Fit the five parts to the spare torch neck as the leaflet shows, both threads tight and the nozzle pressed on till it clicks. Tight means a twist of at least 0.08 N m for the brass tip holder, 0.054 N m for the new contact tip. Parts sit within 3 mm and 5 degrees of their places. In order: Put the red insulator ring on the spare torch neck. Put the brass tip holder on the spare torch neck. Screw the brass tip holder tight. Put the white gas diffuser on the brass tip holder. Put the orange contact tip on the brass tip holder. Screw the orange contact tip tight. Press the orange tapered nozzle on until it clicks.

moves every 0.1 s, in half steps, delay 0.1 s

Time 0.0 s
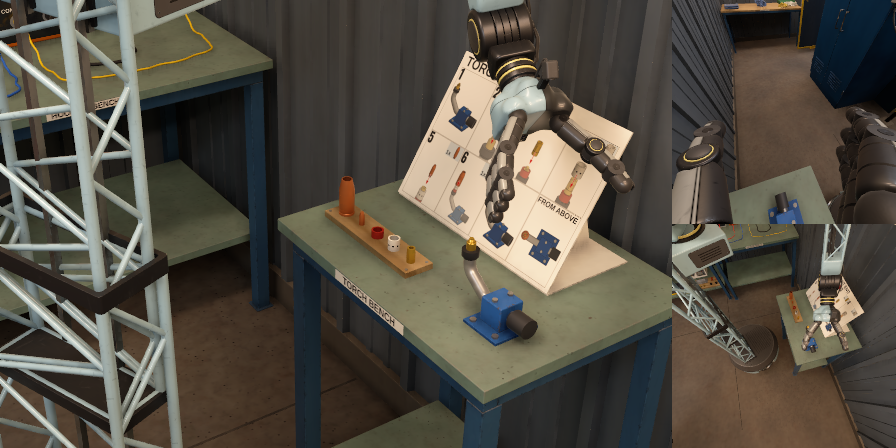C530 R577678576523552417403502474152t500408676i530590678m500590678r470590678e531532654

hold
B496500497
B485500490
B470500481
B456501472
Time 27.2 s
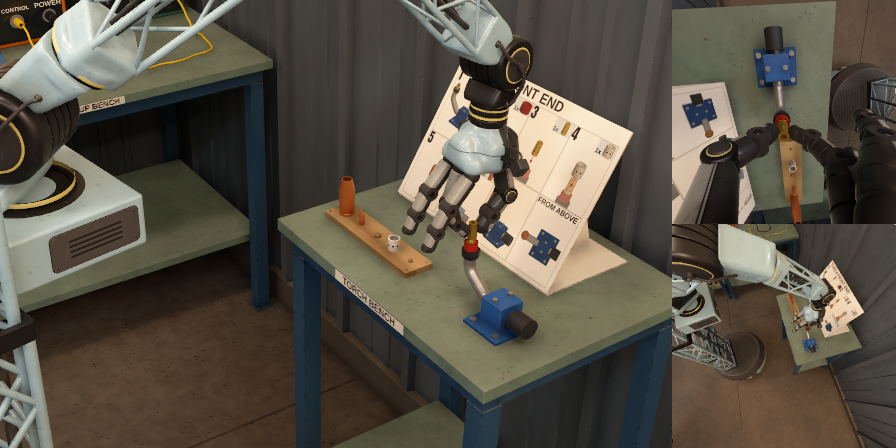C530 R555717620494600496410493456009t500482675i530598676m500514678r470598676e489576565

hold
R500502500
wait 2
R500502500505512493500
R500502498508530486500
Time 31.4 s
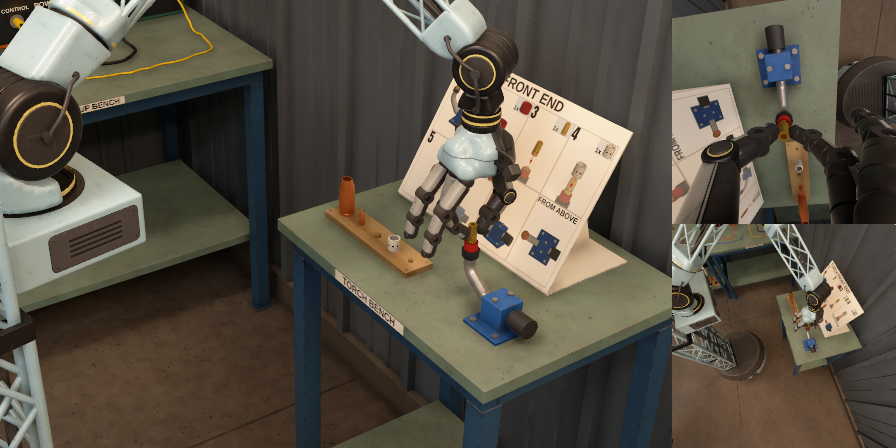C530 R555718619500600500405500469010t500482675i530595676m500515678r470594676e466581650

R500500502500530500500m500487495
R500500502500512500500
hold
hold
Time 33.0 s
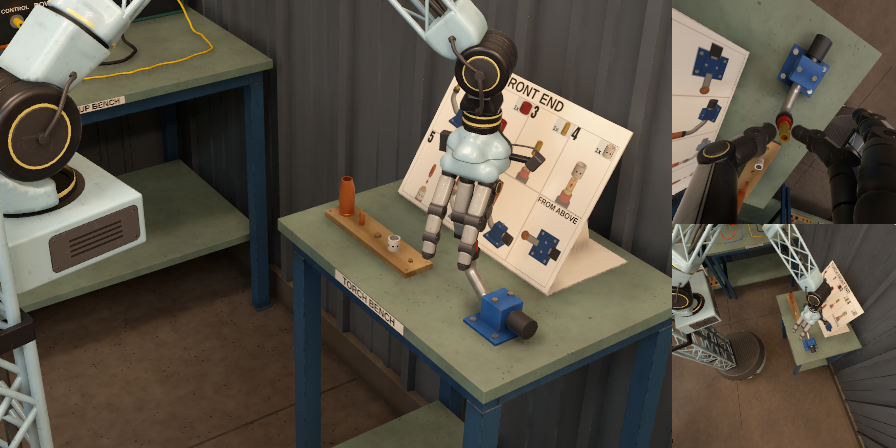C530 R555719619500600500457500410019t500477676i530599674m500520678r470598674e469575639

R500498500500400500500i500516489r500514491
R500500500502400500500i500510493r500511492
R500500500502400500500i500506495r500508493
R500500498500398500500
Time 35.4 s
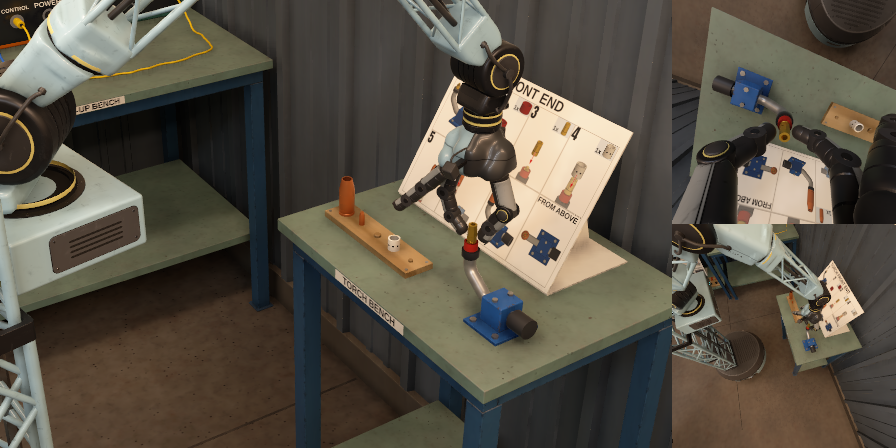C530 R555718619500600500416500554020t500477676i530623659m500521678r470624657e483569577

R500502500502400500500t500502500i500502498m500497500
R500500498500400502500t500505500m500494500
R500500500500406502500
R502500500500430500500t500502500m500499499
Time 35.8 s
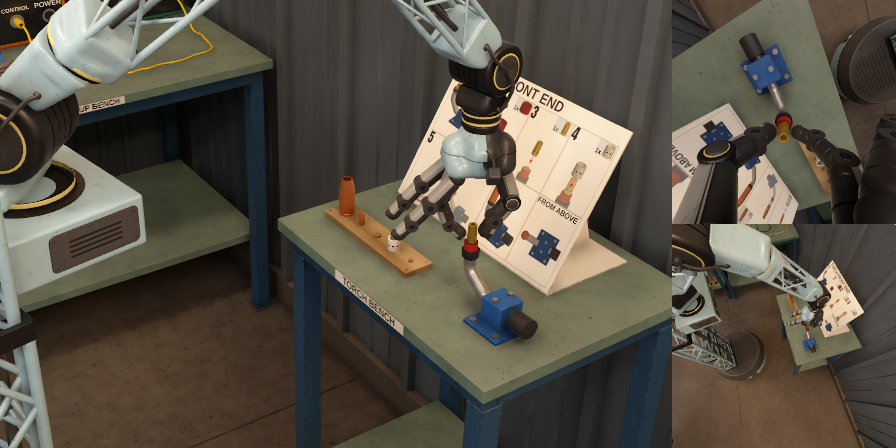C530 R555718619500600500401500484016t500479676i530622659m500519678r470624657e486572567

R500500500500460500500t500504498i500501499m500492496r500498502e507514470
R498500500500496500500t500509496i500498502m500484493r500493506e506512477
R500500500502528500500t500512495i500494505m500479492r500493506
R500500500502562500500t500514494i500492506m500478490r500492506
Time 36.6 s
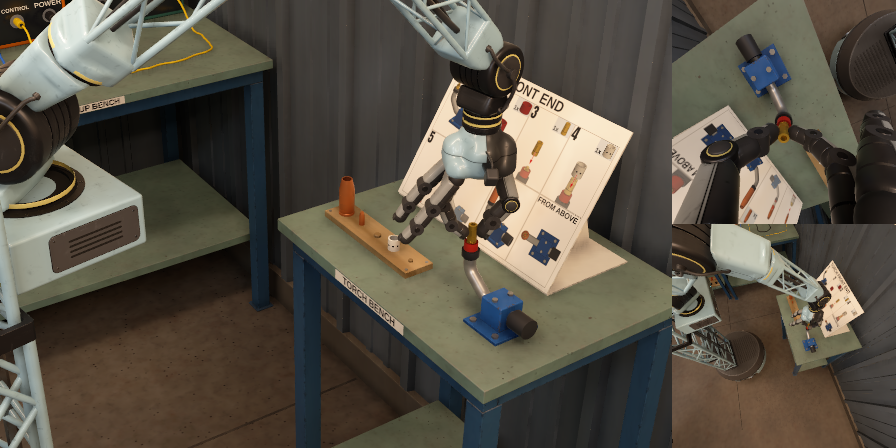C530 R555719619500600501400500506009t500482675i530608670m500515677r470613667e486572567

R500500502500602500500i500502498r500492505
R502498500498602498500t500513495r500492505
R502498502498602498500m500480491r500492504
R502500502500604500500
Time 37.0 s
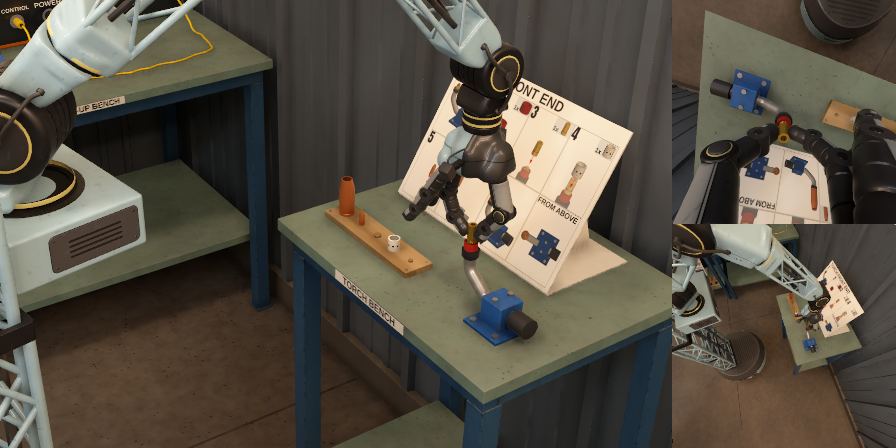C530 R555719620500600500431500572009t500482675i530602674m500515677r470603673e483568577

R502498500500604500500
R502498500500604500500m500481492r500497501
R502500502500602500500
R502498500500602500500
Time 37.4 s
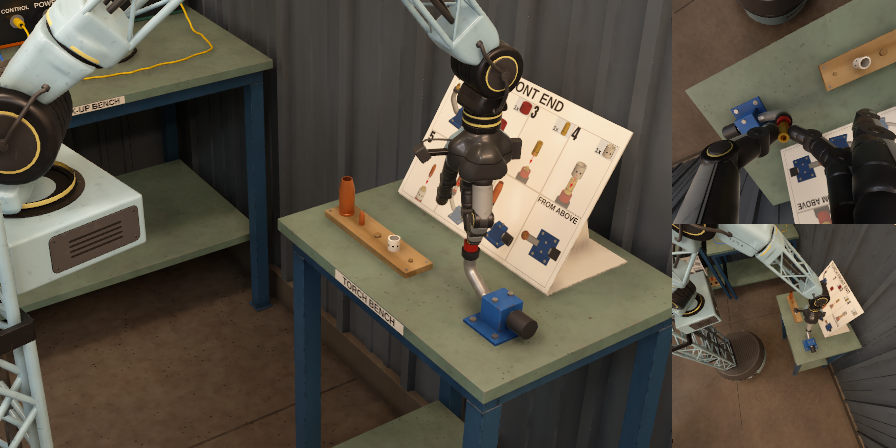C530 R555719620500600500500500600009t500482675i530602674m500515677r470597675e481566588

R502498500500604500500
R502500500498606500500
R502500500498608500500
R502500500500608500500t500512495i500506496m500482492
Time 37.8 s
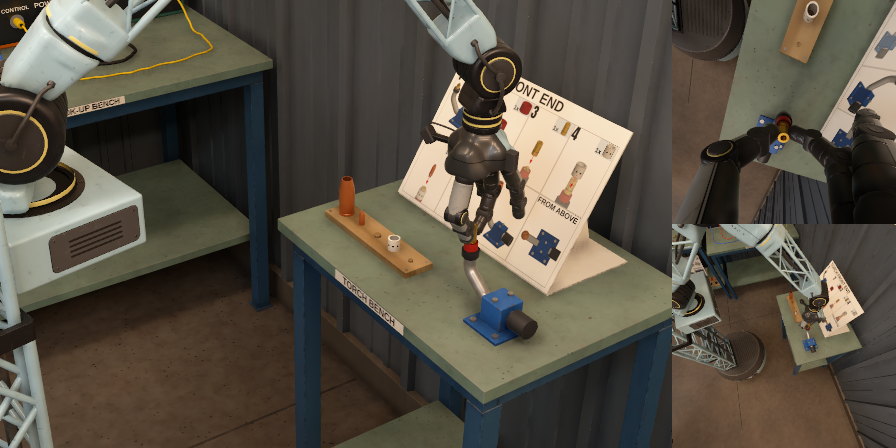C530 R555719620500600501569500573009t500482675i530602674m500515677r470595676e478565598

R502498500500608500500m500483493
R500500498500606500500
R500500500498604500500
R500500498498602500500
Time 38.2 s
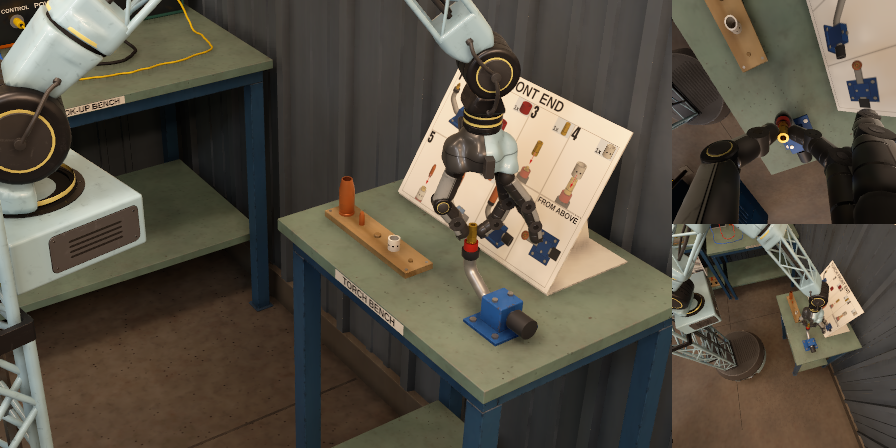C530 R555719620500600501600500502009t500482675i530602674m500514677r470595676e476566608

R500500498500602500500
R500500500500604500500
R500500500500604500500
R500500500500602500500
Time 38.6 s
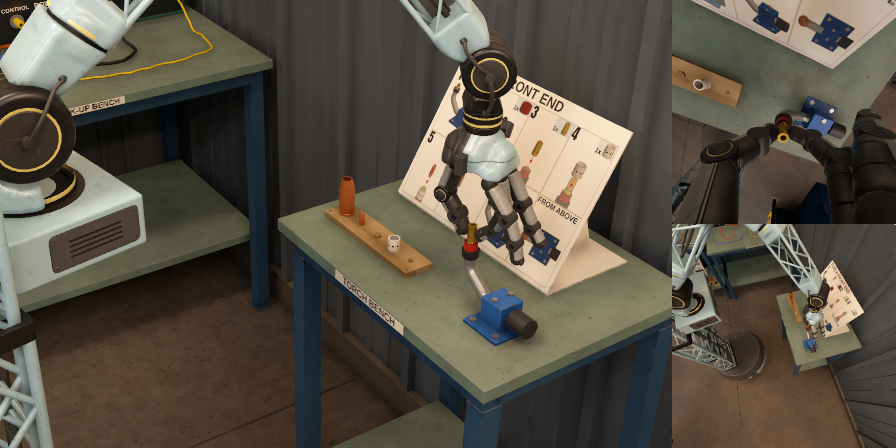C530 R555719619500600501574501433009t500482675i530603674m500515677r470595676e474567618

R498500500500602500500
R498500500500604500500
R498500500498604500500
R498500500500602500500
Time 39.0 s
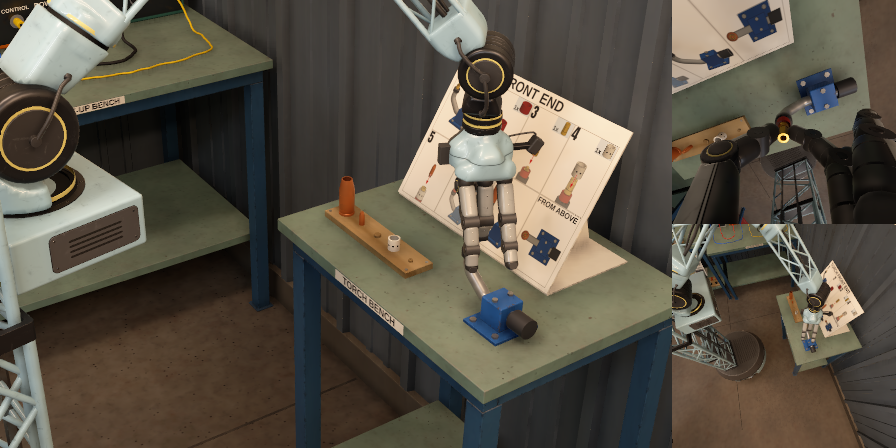C530 R555719619500600501508501400009t500482675i530603674m500515677r470595676e471570629

R498500502500600500500
R500500502500598500500
R500500502500598502500
R500500502500598502500t500509497i500505497m500486495
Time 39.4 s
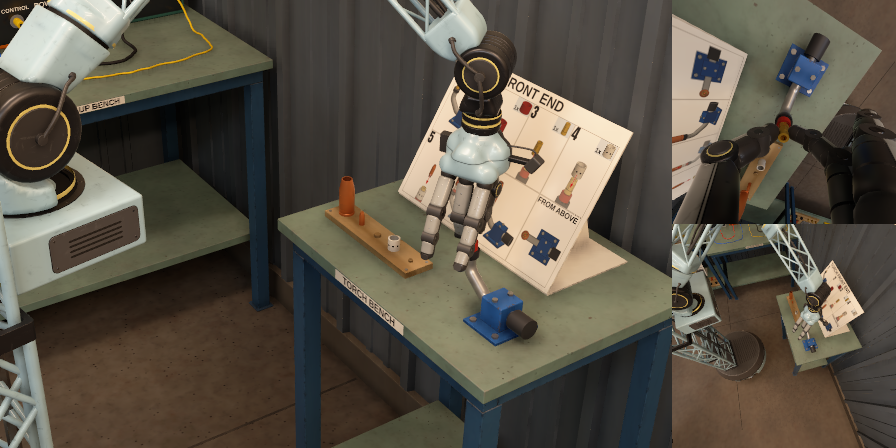C530 R555719619500600500439500421009t500482675i530603674m500515677r470595676e469575639

R500500502500596500500t500503499i500502499m500494498
R498500502500596500500t500499500i500499500m500499500
R500500502500574500500i500498501m500500499
R500500502500536500500t500499500m500501500
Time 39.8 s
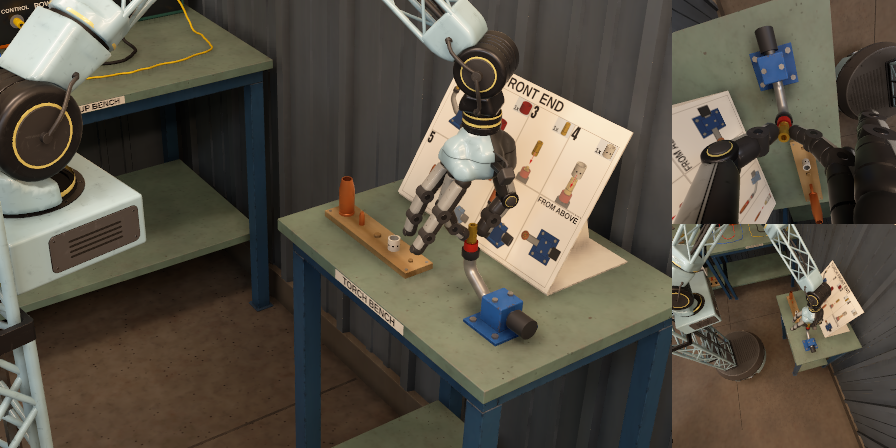C530 R555719619500600500402500480011t500481675i530604673m500516678r470595676e467581648

Rt500499500i500497502
R500500498500500500500t500497500i500502499m500503500r500505497
Rt500497500i500504498
R500500500500492500500t500498500i500505497
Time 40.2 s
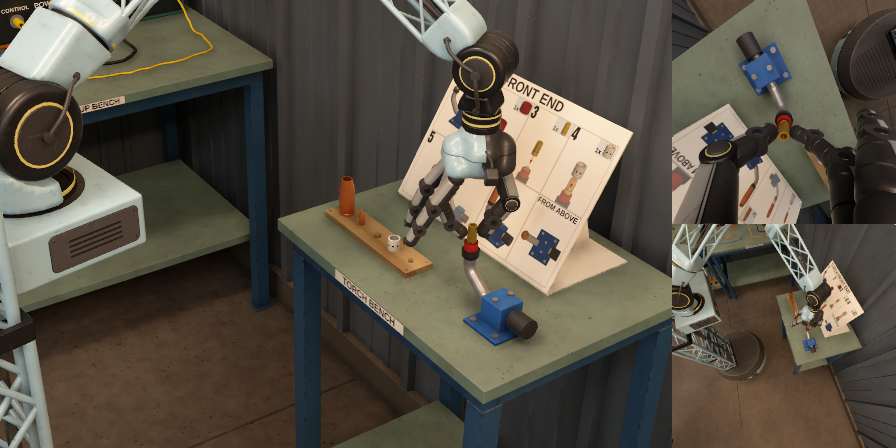C530 R555719619500600500400500497015t500479676i530602674m500518678r470596675e466582650

R500500500500480500500i500510493r500511494
R500500498500456500500i500515489m500501500r500514492
R500500498500428500500t500499500i500512491r500518489
R500500500500410500500i500507495r500515490
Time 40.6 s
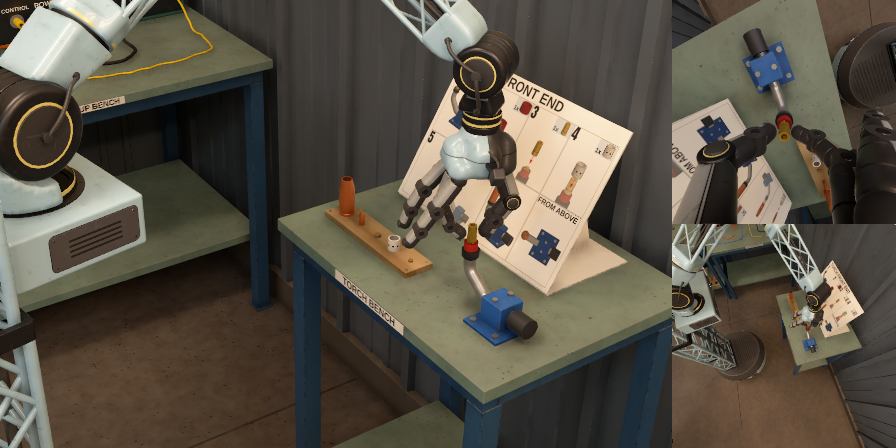C530 R555719619500600500402500481019t500478676i530611668m500520678r470607669e467581648

R500498500500404498500i500506495r500510493
R500498500500402500500i500507494r500506495
R500498500500402500500i500505495
R500500498500400500500i500504497
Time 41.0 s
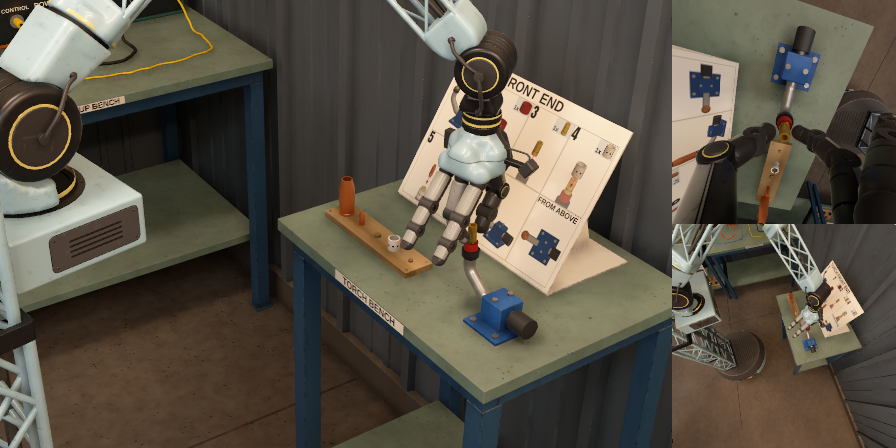C530 R555719619500600500436500423020t500477676i530621660m500521678r470623658e469575639

R500500498500400500500
R500498500500398500500
R502498500500398500500
R500500500500400500500
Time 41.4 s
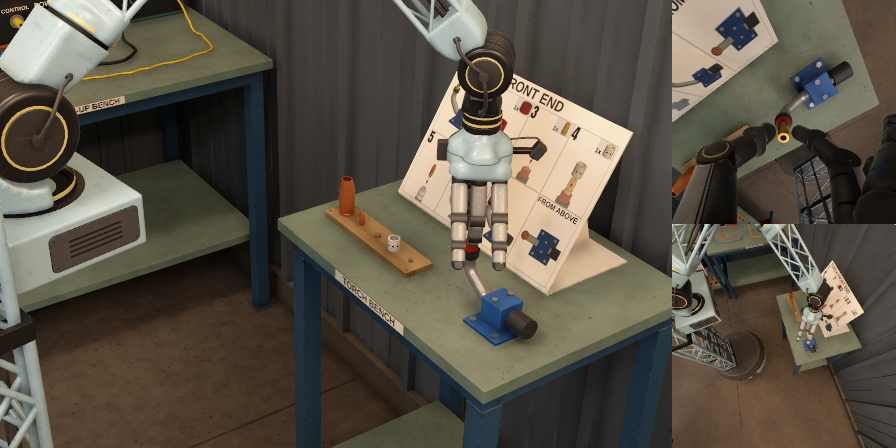C530 R555719619500600500505500400020t500477676i530624657m500521678r470623658e471571629

R500500500502400500500
R500498500502396500500
R500498500500394500500
R500498500500394500500
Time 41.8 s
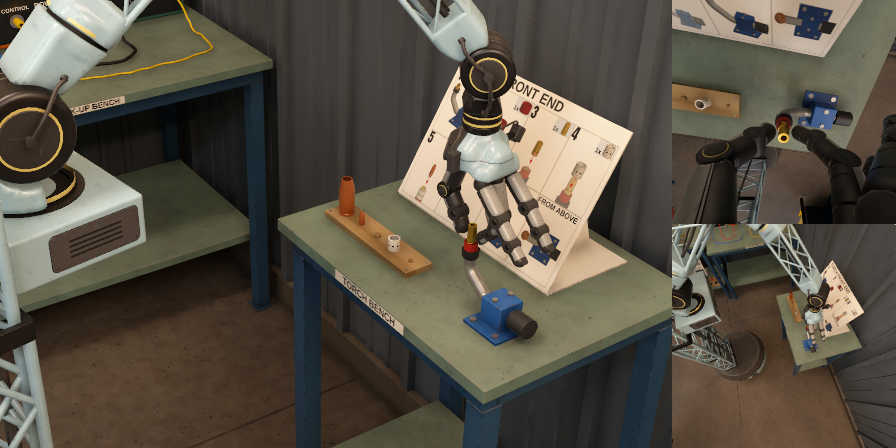C530 R555719619500600500572500430020t500477676i530624657m500521678r470623658e473568619

R500500500500396500500
R500500498500396500500
R500500500500394500500
R500500500500394500500
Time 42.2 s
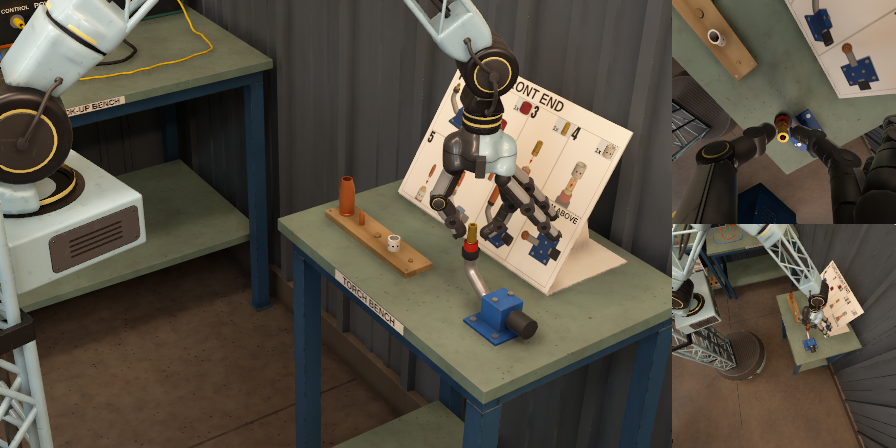C530 R556719619500600500600500500020t500477676i530624657m500521678r470623658e476566609

R500500500500394500500
R500500500500394502500
R498500500500394502500
R500500500500396500500
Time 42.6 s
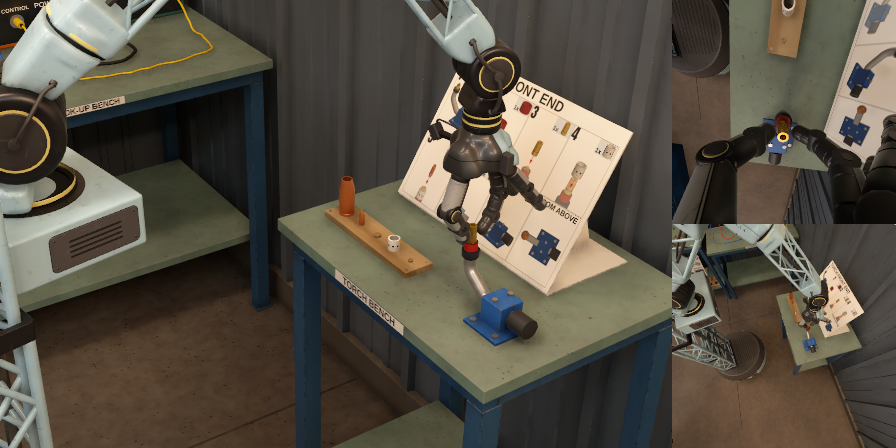C530 R555719620500600500571500571020t500477676i530624657m500521678r470623658e478565598

R500500500500396500500
R500500500500394500500
R498500500500394500500
R498500498500396500500
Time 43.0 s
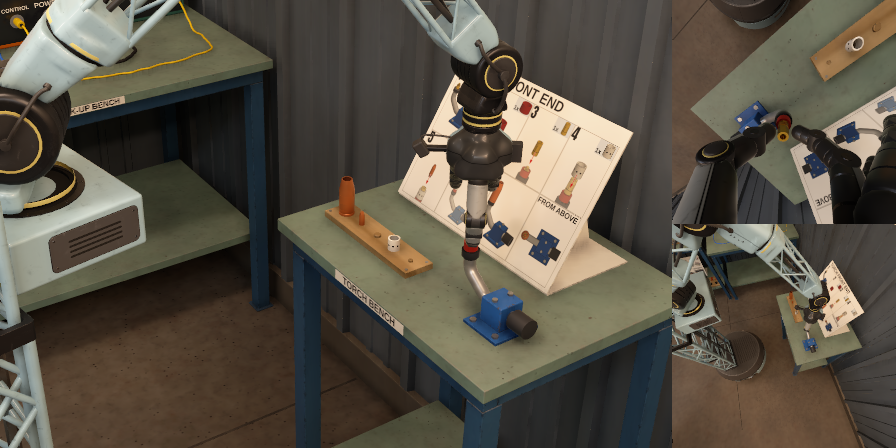C530 R556719620500600500501500600020t500477676i530624657m500521678r470623658e481566588

R498500500500398502500
R500500500500398502500
R502500500500400500500
R500500498500400500500
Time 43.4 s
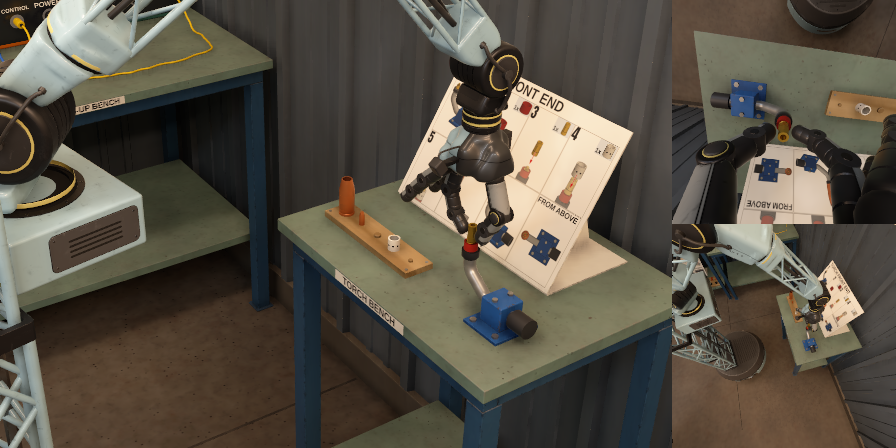C530 R555719620500600500432500573020t500477676i530624657m500521678r470623658e483569577

R498500500500400500500
R500500500500400500500t500501500m500499500
R500502500500400500500t500504500m500495500
R500502500500402502500
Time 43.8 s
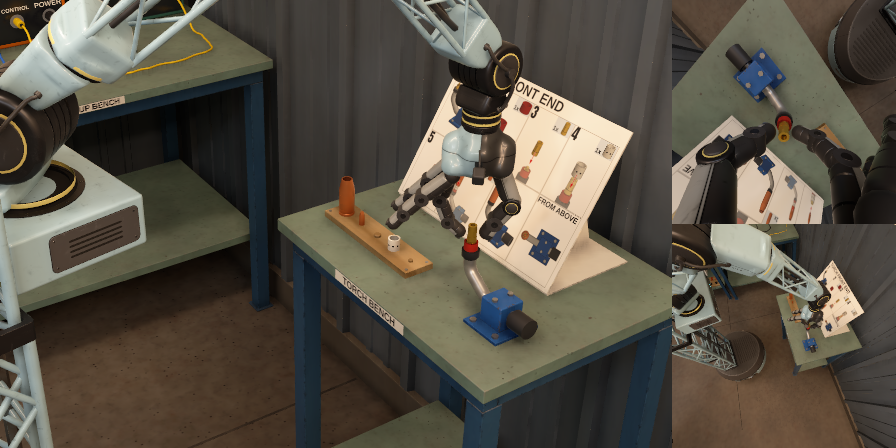C530 R555719620500600500400500508020t500477676i530624657m500521678r470623658e486572568

R500500498500422502500t500504500m500495500
R500500500502450500500t500501500m500499500
R500500500502484500500t500505498i500497502m500491496r500499500
R500500500500514500500t500511496i500493506m500482492r500496504
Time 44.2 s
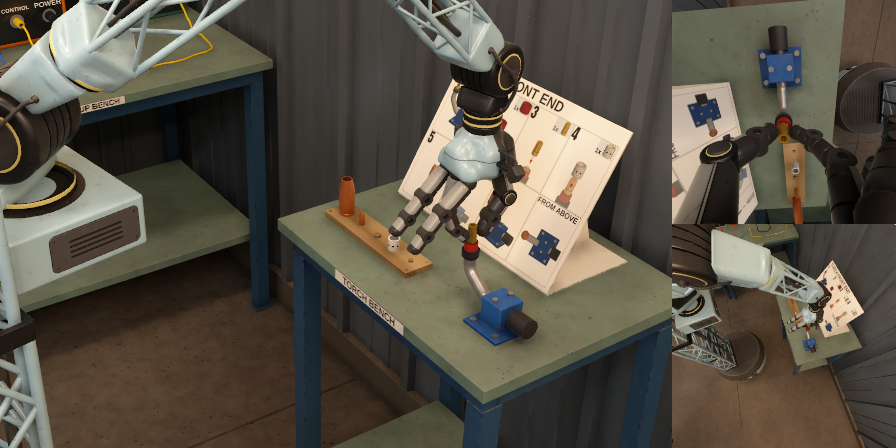C530 R555719619500600500412500453013t500480676i530624657m500517678r470623658e488576560

R500500500500548500500t500513494i500492506m500478490r500492506
R500498502500578500500i500492506r500492506
R500498502500596500500t500513495i500492506r500492506
R500498502500600500500i500492505r500492505
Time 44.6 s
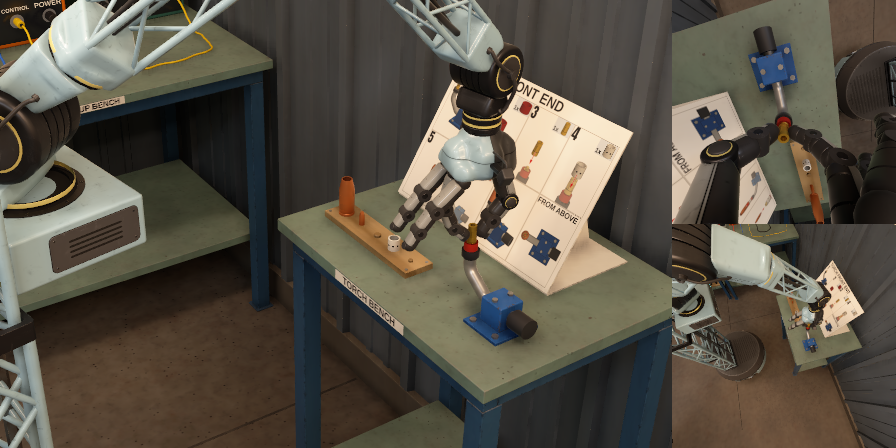C530 R555719619500600500402500481009t500482675i530616663m500515677r470615665e487574564

R500498500500600498500i500492505m500479491r500492505
R500498502500600498500i500492505r500493504
R500498502500602500500t500512495i500492505r500492504
R502498502500604500500i500492504m500480491r500493504
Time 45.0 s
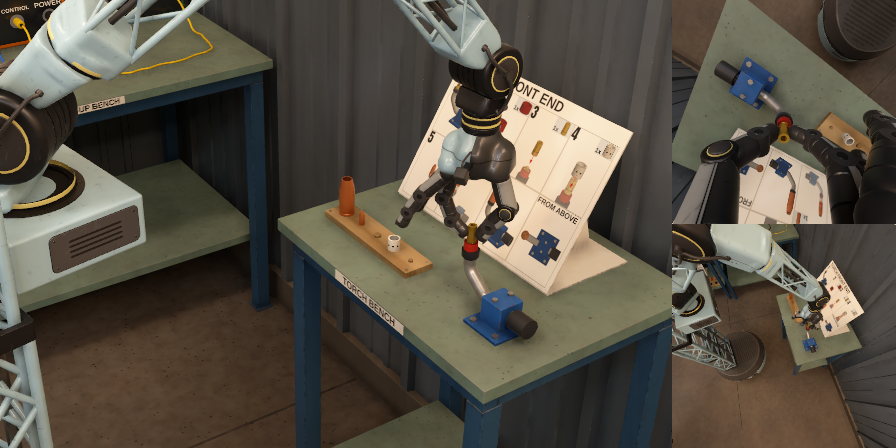C530 R555719620500600500414500552009t500482675i530607670m500515677r470606671e484570574

R502498500500604500500t500511496i500492504m500481492r500494503
R502498500500602500500i500493504r500495502
R502498500500602500500
R502498500498604500500m500482492r500497501
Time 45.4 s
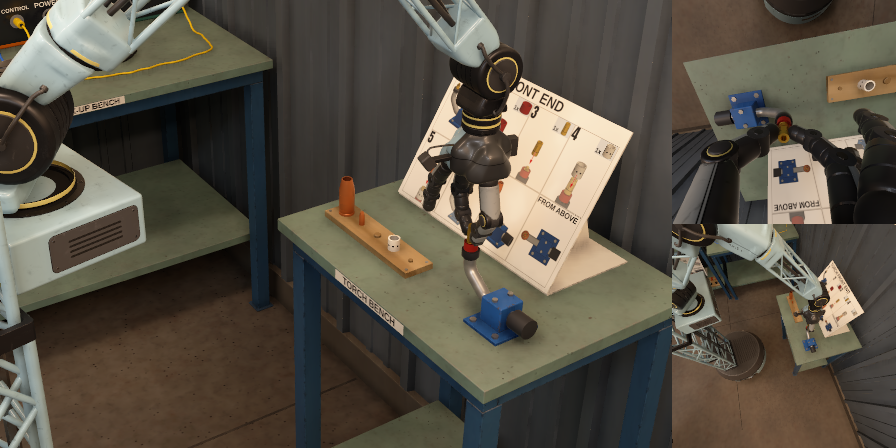C530 R555719620500600501473499596009t500482675i530597675m500515677r470598675e482567584

R502498502498604500500
R502498500500604500500t500510496m500483493
R502498500500604500500
R502498500500606500500m500484493
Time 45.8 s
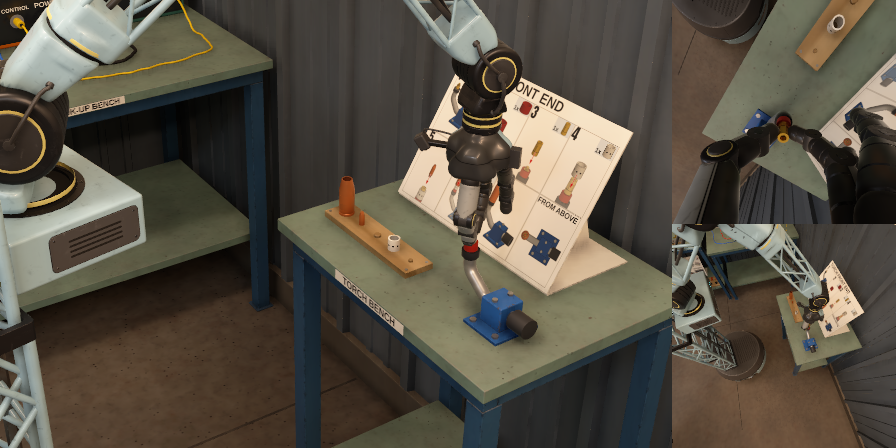C530 R555719620500600500547500588009t500482675i530595677m500515677r470595676e479566595

R502498500500608500500t500510496
R502498500500608500500
R500498500500608500500t500510496m500485494
R500498500498608500500
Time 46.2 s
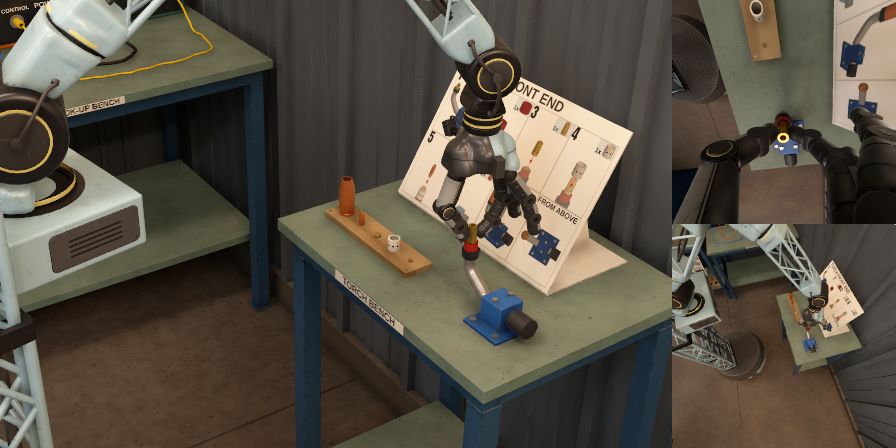C530 R555719620500600501596500529009t500482675i530595677m500514677r470595676e477566605

R500498498498606500500
R500500500500604500500m500486494
R500500500500604500500
R500498500500604500500
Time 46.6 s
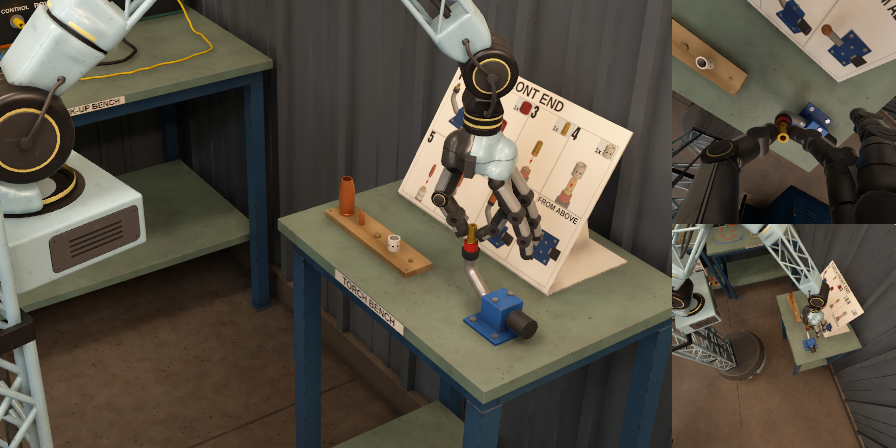C530 R556719619500600500588500453010t500481675i530595677m500514678r470595676e475567615

R500498500500602500500
R498498500500602500500
R498500500498604500500
R498500500498604500500
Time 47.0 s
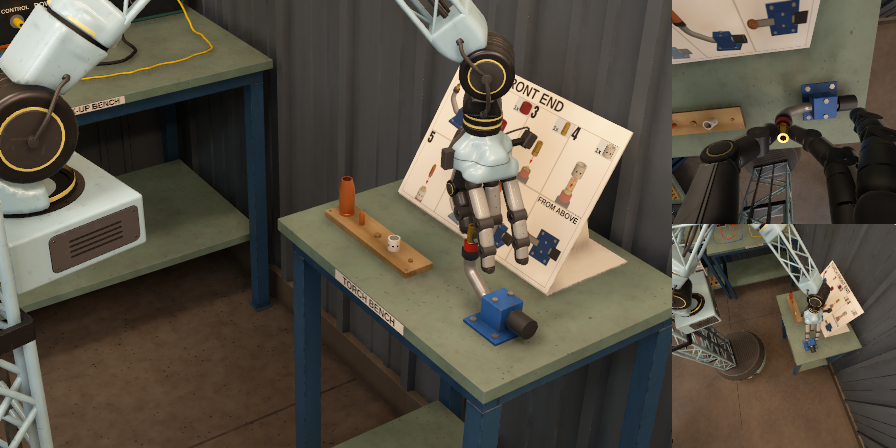C530 R555719619500600501532501405010t500482675i530595677m500515678r470595676e472569625

R498498500500602500500
R500500500500600500500
R500500502500598500500
R498498502500598500500
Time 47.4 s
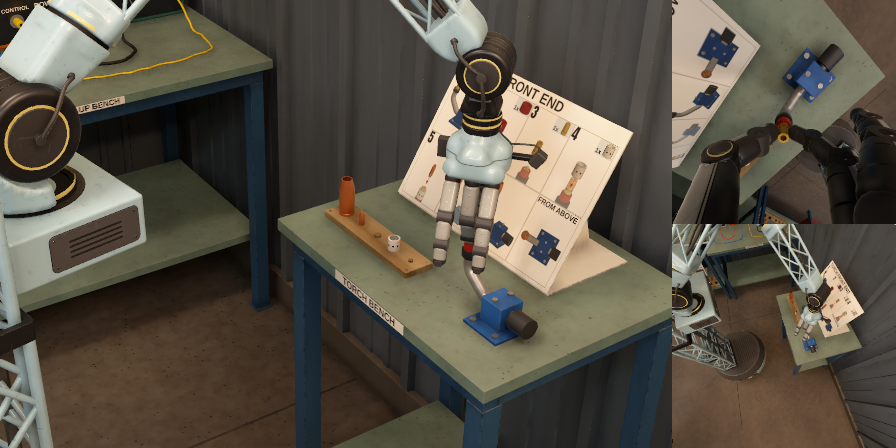C530 R555719619500600500459500409010t500482675i530595677m500515678r470595676e470574636

R500498502500598500500t500509497
R498500502500598500500t500504498m500493497
R498500502500596500500t500499500m500499500
R500500502500584500500m500500499
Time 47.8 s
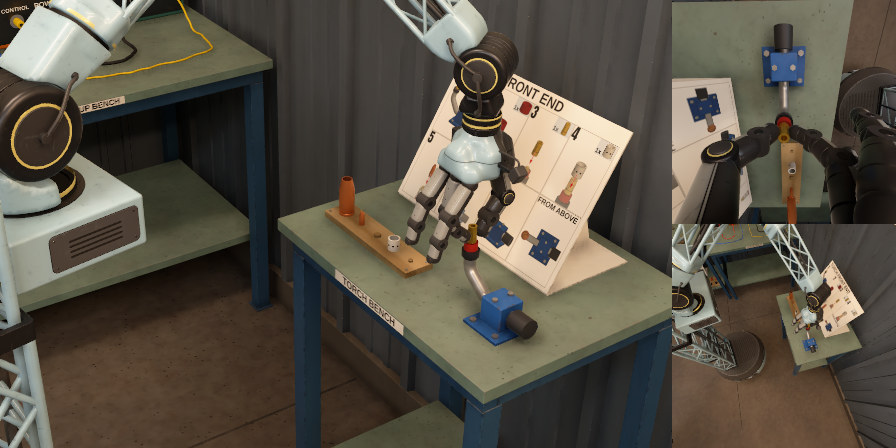C530 R555719619500600500409500459010t500482675i530595677m500516678r470595676e467579646

R500500502500548500500t500499500m500501500
R500500500500516500500t500499500
Rt500498500m500501500
R500500498t500497500m500502500
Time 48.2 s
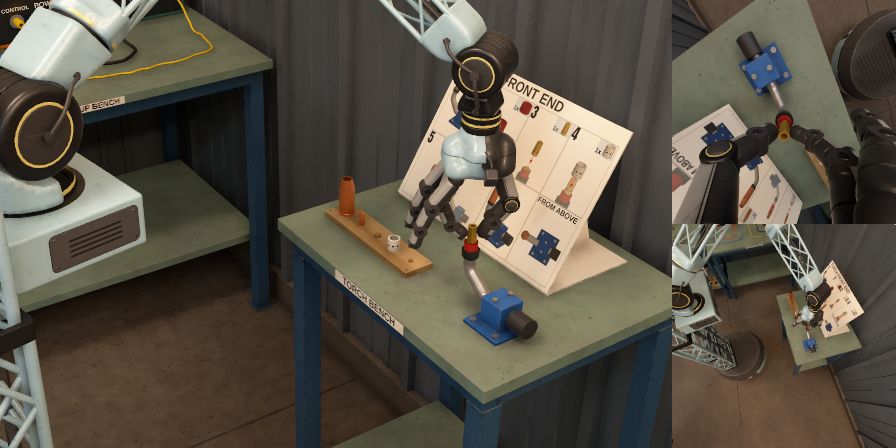C530 R555719620500600500400500497014t500480675i530595677m500517678r470595676e466582651

Rt500498500m500502500
Rt500499500i500502499r500502499
R498500498t500499500i500516491m500502500r500515492
Ri500517491r500517491
Ri500516490r500516490
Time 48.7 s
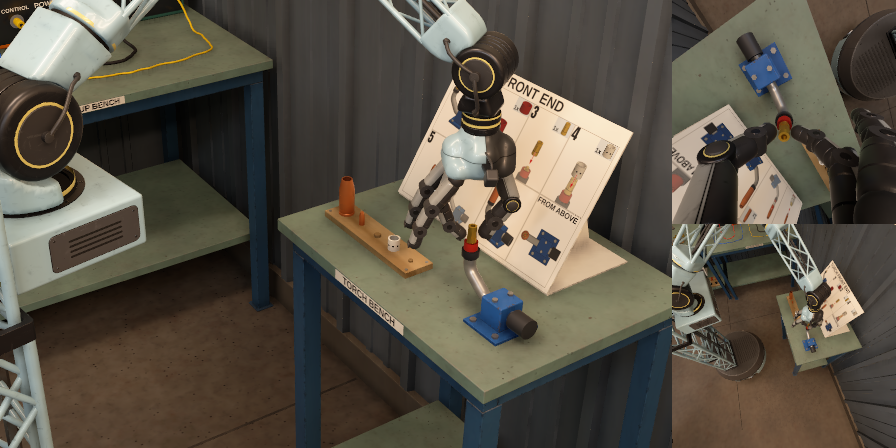C530 R555719619500600500400500497018t500478675i530599675m500520678r470599674e466582651

Ri500515489r500515489
Ri500512491r500513490
Rt500499500i500509492
R500500500500490500500i500505496r500505496
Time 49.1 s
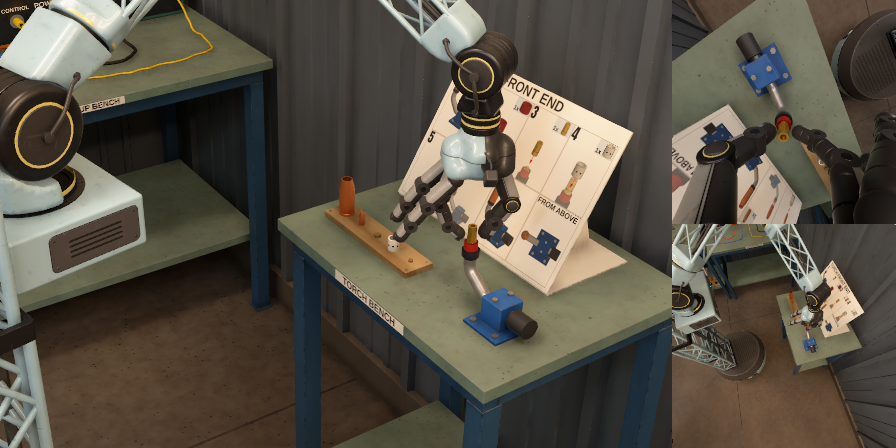C530 R555719619500600500400500496020t500478676i530620661m500521678r470620661e466582650

R500500500500476500500
R500500498500452500500
R500498498500426500500
R500498500500408500500
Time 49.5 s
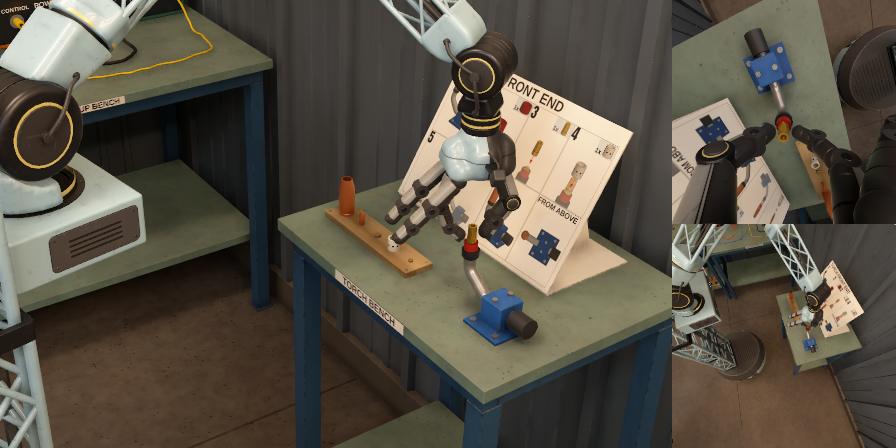C530 R555719619500600500402500478021t500477676i530625657m500521678r470624657e467581648

R502498500500402500500
R500500500500402500500
R500500500500402500500
R500498500500402500500
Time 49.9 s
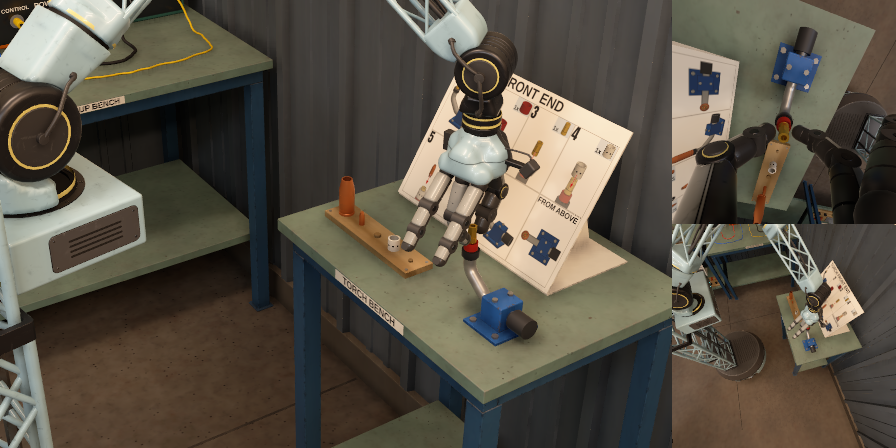C530 R555719619500600500439500421021t500477676i530624658m500521678r470624657e469575639

R500498500500400500500
R500500500500398500500
R500498498500398500500
R500498498500398500500
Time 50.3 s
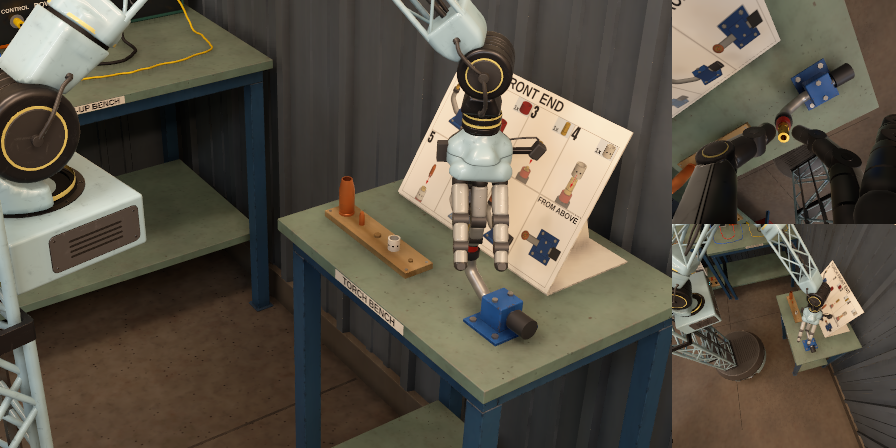C530 R555719619500600500508500400021t500477676i530624658m500521678r470624657e471571629

R500498500502398500500
R500500500502398500500
R500500500500396500500
R500500500500396500500
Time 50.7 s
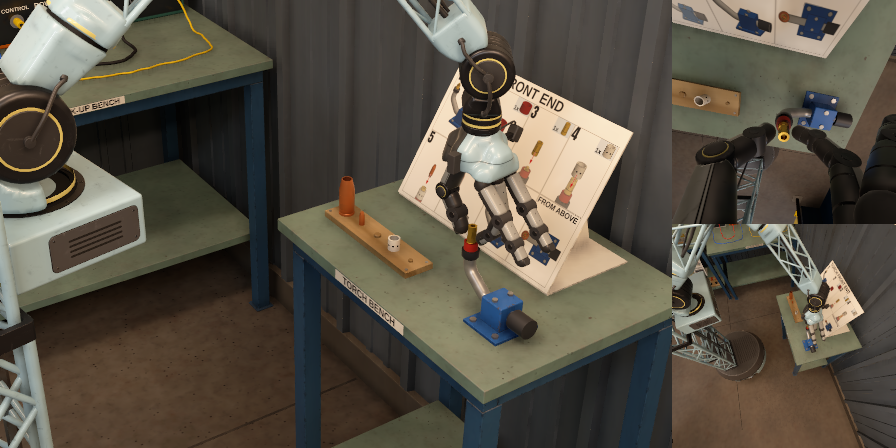C530 R555719619500600500574500432021t500477676i530624658m500521678r470625657e474567618

R500500500500398500500
R500500498500398500500
R500500500500396500500
R500498502500394500500
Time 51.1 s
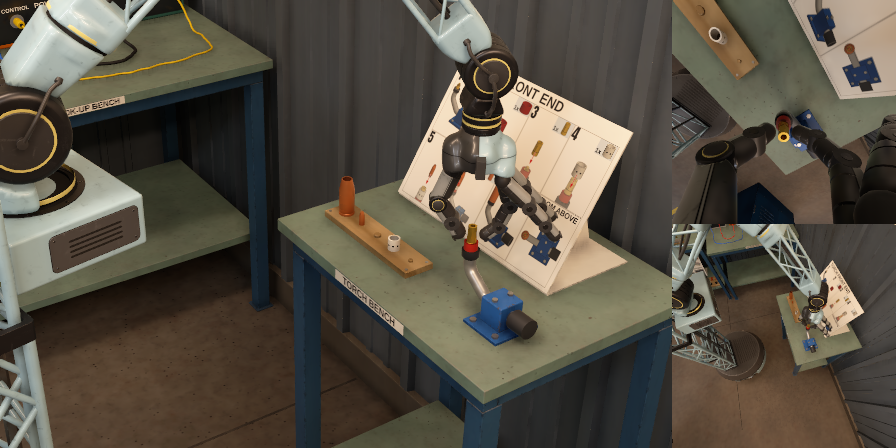C530 R555719619500600500600500502021t500477676i530624658m500521678r470625657e476566608

R500498500500394500500
R500500500500392500500
R500500500500392502500
R500500500500396502500
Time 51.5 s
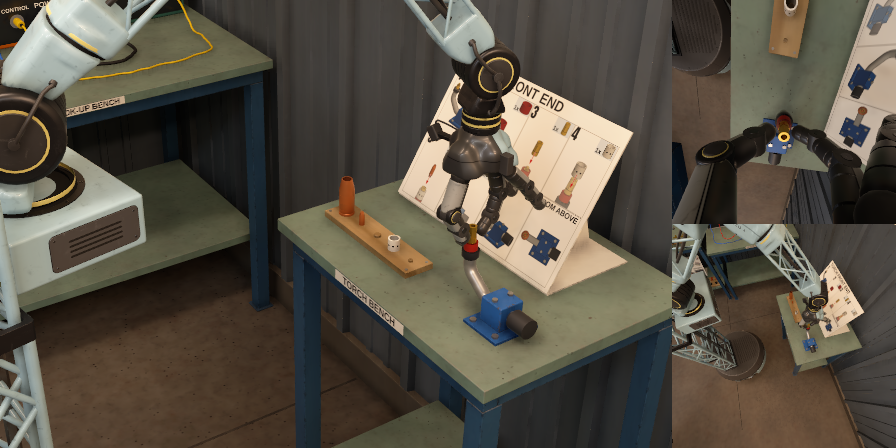C530 R555719619501600500569500572021t500477676i530624658m500521678r470625657e478565598

R500500498500398500500
R498500498500398500500
R498500500500398500500
R500502500500398500500
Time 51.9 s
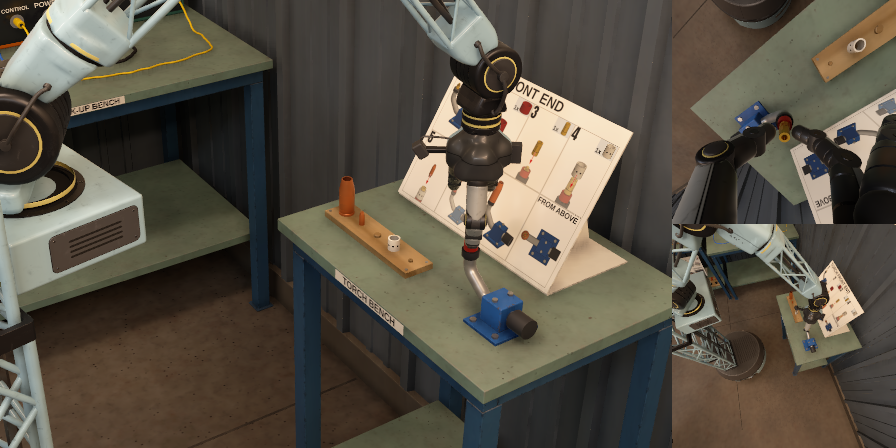C530 R555719619500600500500500600021t500477676i530624658m500521678r470625657e481566588

R500502500500396502500
R500500500500396502500
R500498500500398500500
R498500498500398500500
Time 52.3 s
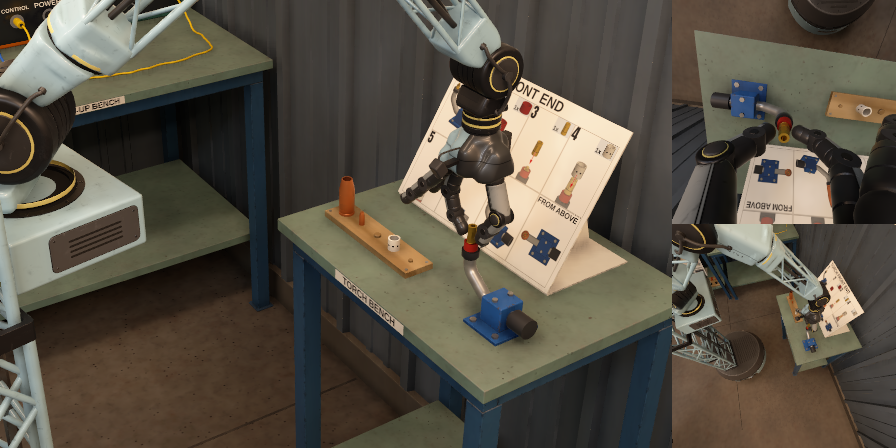C530 R555719620500600500431500572021t500477676i530624658m500521678r470625657e484569577

R500500500500398500500t500501500m500498500
R502500500500400500500t500504500m500495500
R500500500500402502500
R498500500500422500500t500504500m500495500
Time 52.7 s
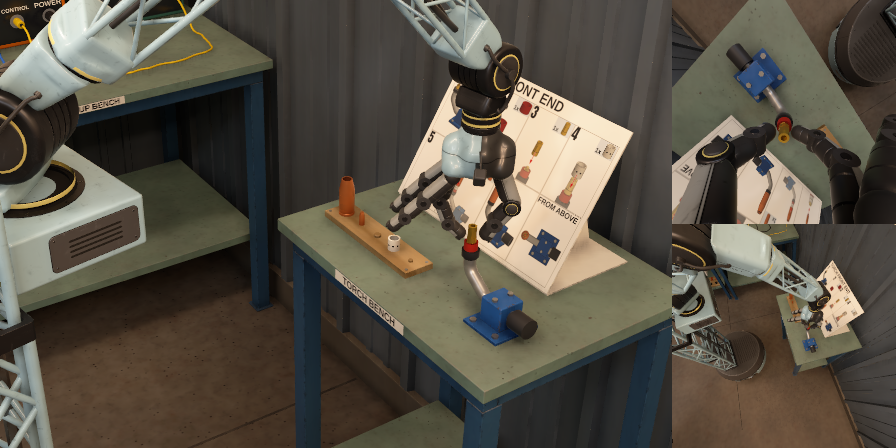C530 R555719619500600500400500506018t500478676i530624658m500519678r470625657e486572567

R500500500502452500500t500504500m500495500
R500500500502486500500t500499500m500499500
R500500500500516500500t500506498i500499501m500490496r500498502
R498502500500554500500t500514494i500496504m500478489r500493506
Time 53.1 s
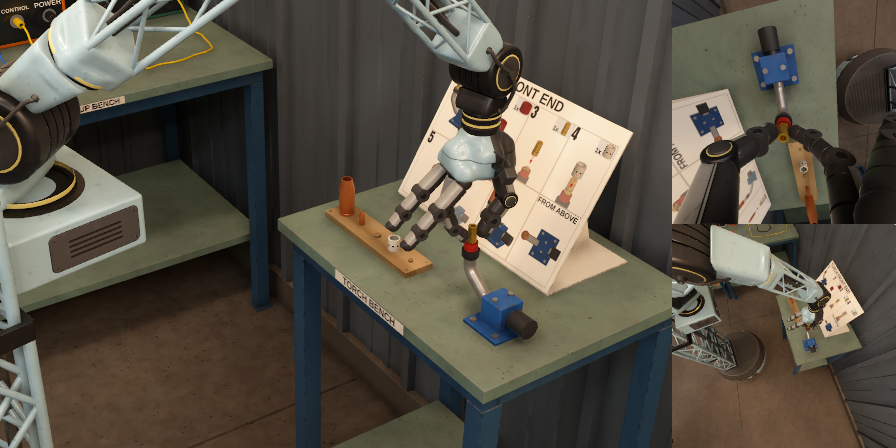C530 R555719619500600500405500468012t500480676i530624658m500516679r470625657e487575562

R498500502500584500500t500521490i500492507m500468483
R500500502500598500500i500491507r500492506
R500498502500600500500t500520491i500492506r500492506
R500498502500602500500i500492506r500492506
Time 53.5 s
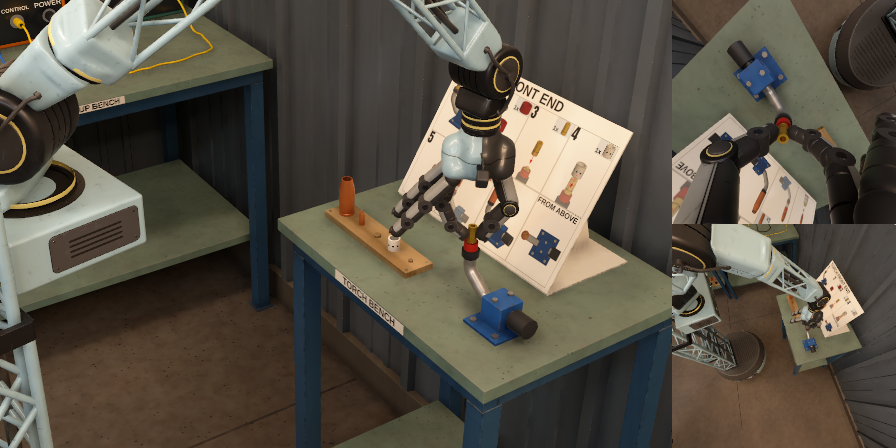C530 R555719619500600500402500520008t500482675i530617664m500514677r470617663e485572569

R502498502500602500500i500492505r500492505
R502498500500602498500i500493505r500492505
R502498500500602498500r500492505
R502498500500604500500i500496502r500492505
